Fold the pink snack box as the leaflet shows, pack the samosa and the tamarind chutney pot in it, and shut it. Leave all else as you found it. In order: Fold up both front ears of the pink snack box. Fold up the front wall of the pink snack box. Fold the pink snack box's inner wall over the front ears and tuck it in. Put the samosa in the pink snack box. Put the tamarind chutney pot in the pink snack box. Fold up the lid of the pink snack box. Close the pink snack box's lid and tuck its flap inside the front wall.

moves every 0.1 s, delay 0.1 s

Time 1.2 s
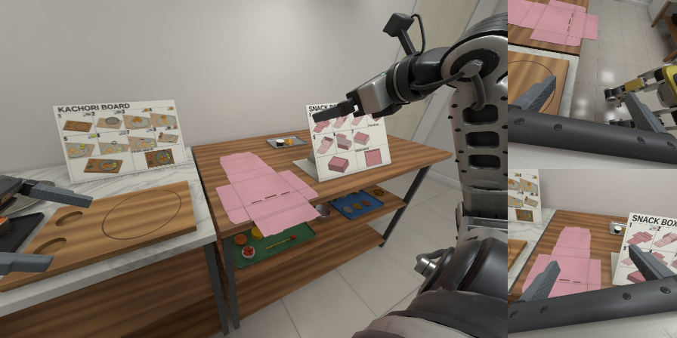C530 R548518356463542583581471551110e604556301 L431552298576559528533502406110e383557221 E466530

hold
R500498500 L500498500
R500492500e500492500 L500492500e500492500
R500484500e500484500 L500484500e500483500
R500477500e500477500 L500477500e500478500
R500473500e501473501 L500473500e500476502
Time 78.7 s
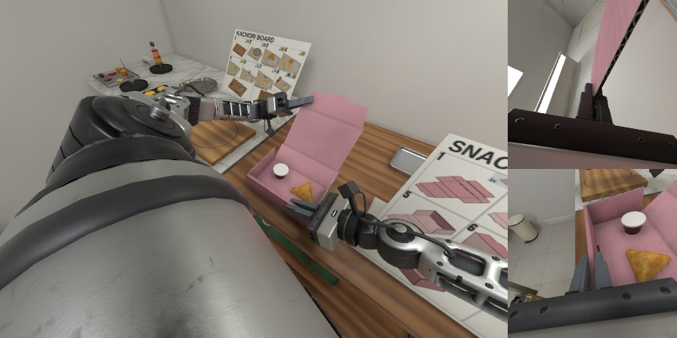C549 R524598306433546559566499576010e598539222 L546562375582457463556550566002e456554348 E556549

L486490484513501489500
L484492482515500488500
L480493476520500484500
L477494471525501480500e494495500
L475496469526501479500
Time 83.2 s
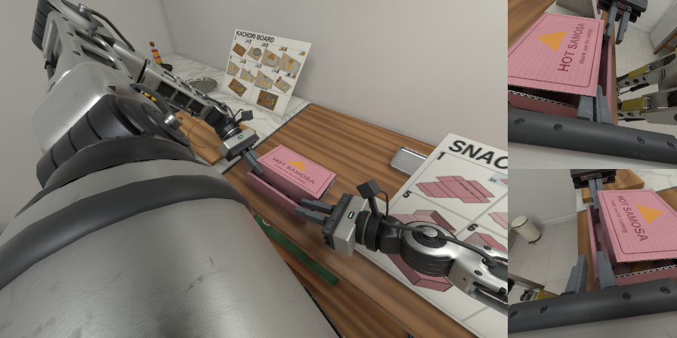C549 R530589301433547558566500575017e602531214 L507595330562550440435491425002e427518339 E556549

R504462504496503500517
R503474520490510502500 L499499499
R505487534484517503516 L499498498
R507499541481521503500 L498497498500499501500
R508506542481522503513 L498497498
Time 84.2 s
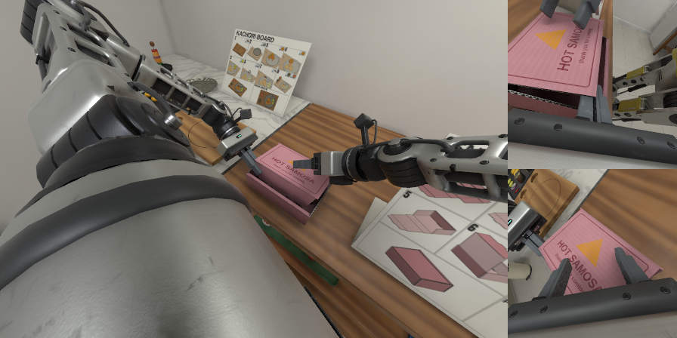C549 R537587331463570561593530522069e574504243 L506594329562550440435489424002e427516338 E556549

R501519504 L500500500
R498511498499500501500 L499497498501500498500
R494507492497500502500 L497496496
R492506490496499503500 L497496495502501499500
R493506491 L497497496502501499518
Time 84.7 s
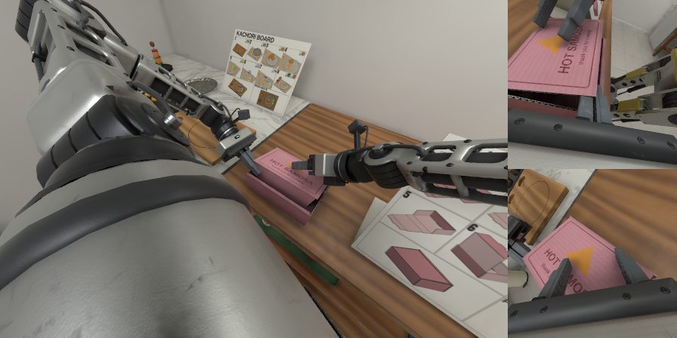C549 R537590331465570562593530520069e574505245 L505593327563550440435490424002e426514337 E556549

R494507493
R494507495497499502500
hold
hold
hold
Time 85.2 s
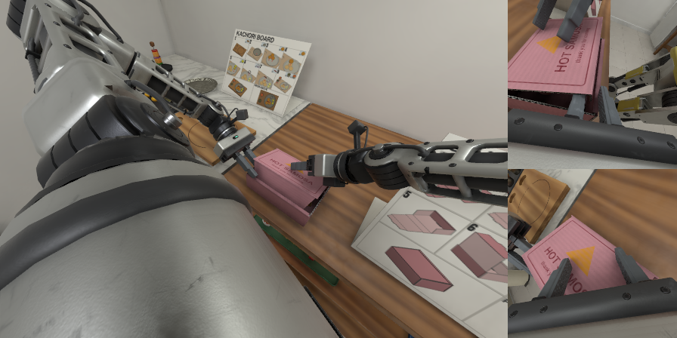C549 R537590331464570562593530519070e574505244 L504593327563550440435491425020e426513337 E556549

R495508495498499501500 L494499506499500501500e497501498
R495509495499499500500 L486499512498500502503
R495509495499499500500 L478497518497500503500
R496508496499499500500 L473496521497500503507
R497508497501499499500 L472493522
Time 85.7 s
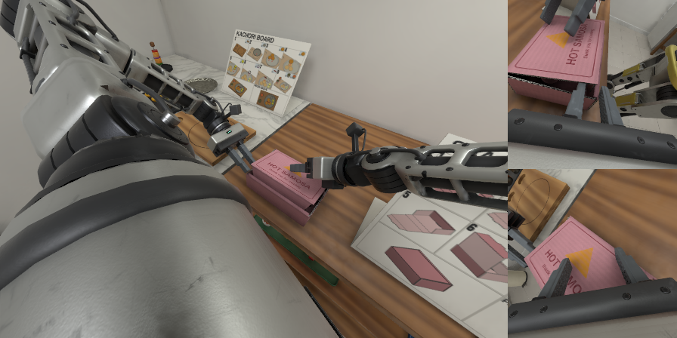C549 R536591330466570563594528520069e574505245 L496591334561550439435487425030e424512335 E556549

R496509497503499497500 L474490522499500500507
R496509496506499495500 L475489521500500500500
R496511496507499494500 L477490520500500500503
R496511496508499494500e508516500 L482491516
R496511496508499494500e509517499 L487493512
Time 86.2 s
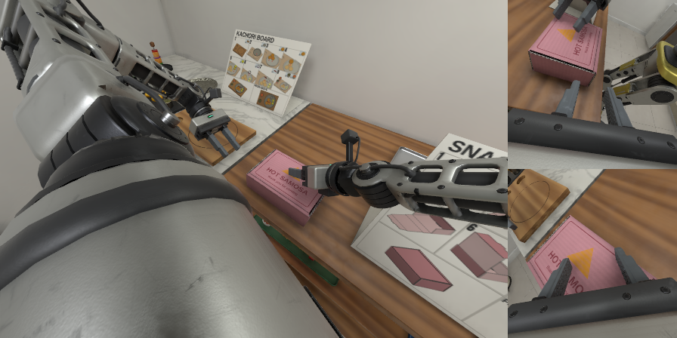C549 R536593330474564572596513523070e576508244 L484586345561550439436486425040e423509333 E556549

R496512496507499494500e508519500 L493497507
R496512496506499495500e509520499
R496512496504499496500e508519499
R497512497502499498500e506516499
R498512497499499499500e503511500
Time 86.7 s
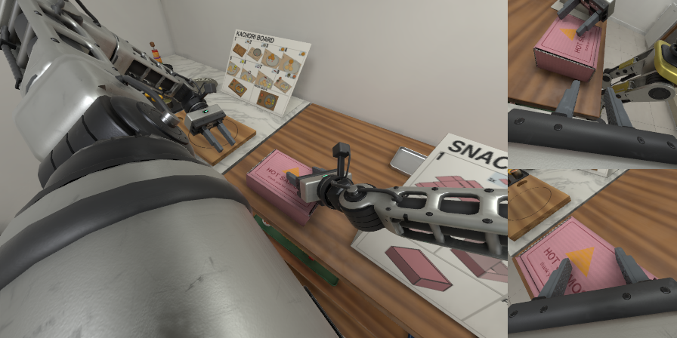C549 R535594329481555581597499524070e580516243 L482585346561550438436486425040e423509333 E556549

L500500501
hold
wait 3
L501501502
hold
hold
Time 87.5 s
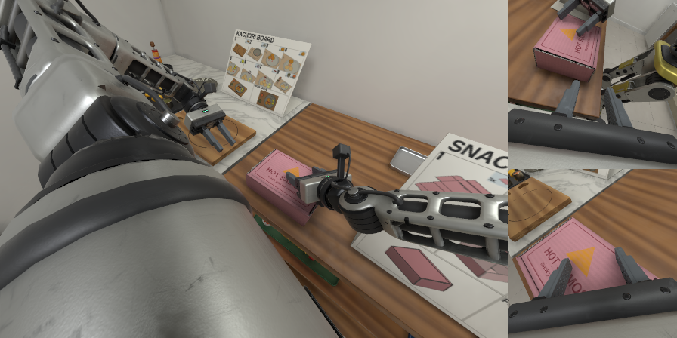C549 R535593329480554582597499524070e581516243 L482585346561550438436486425040e423509333 E556549

hold
R499500498e497493501 L498499502500500500508
R500488496496499499505e500484496 L495497504500500500522
R507475489e506474487 L491494505
R516470478499500500507 L489492504500500500512
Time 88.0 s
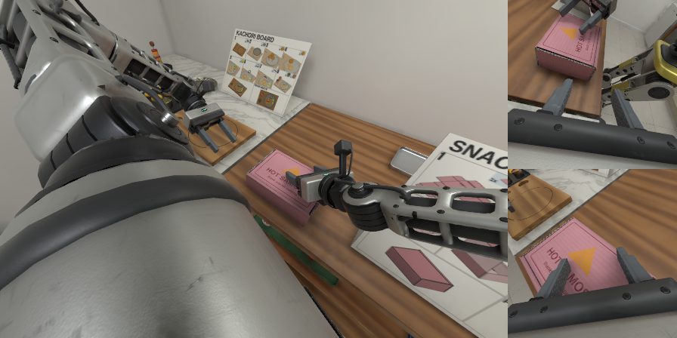C549 R536588326480557580597500524075e582511240 L480583347561550438435486425062e423508332 E556549

R523474469 L489492503
R526481466500500500505 L490494503500500500506
R525485465 L492495504
R523487467500500500503 L494496503
R519490473
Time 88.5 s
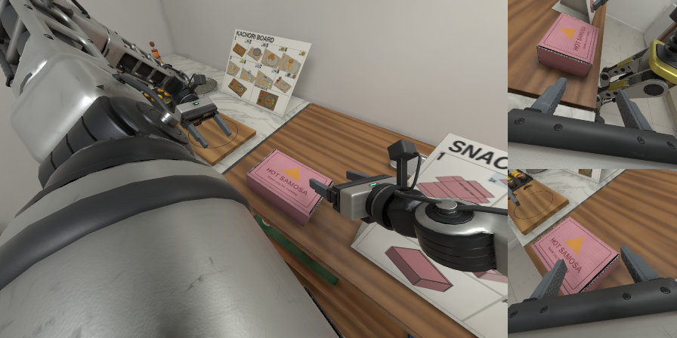C549 R548578309481557580597500524090e592500221 L475580349561550439436486425080e422506331 E556549

R515493480 L499500500
R508497489
R503499497
hold
hold
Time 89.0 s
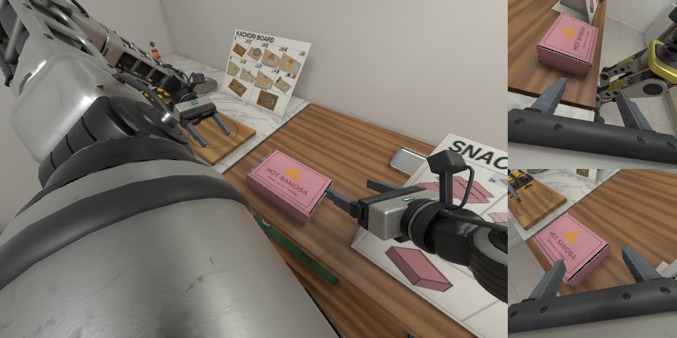C549 R552576303480557580597500524090e595499214 L474580349561550438436486425080e422506331 E556549

hold
hold
hold
L499500499
hold
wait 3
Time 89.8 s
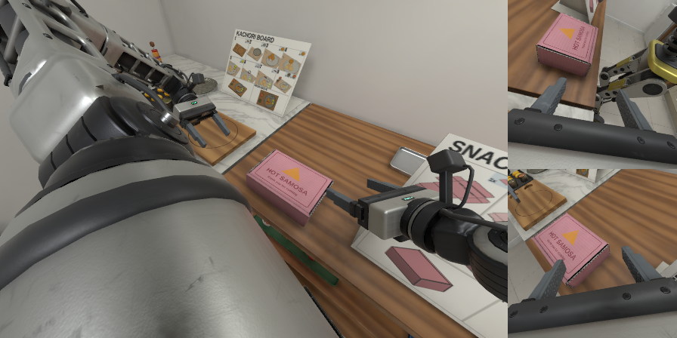C549 R552576303480557580597500524090e595499214 L474580349561550438436486425080e422506331 E556549

hold
hold
hold
hold
hold
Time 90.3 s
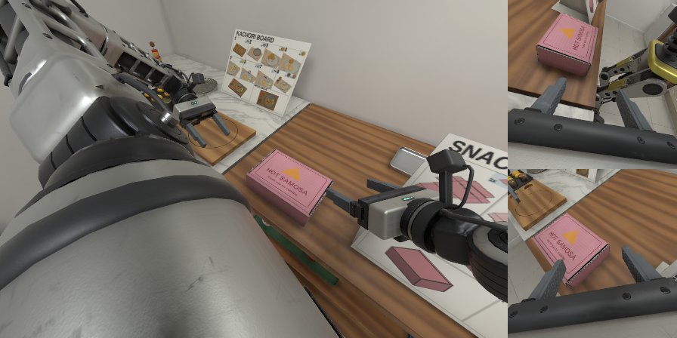C549 R552576303480557580597500524090e595499214 L474580349561550438436486425080e422506331 E556549

done
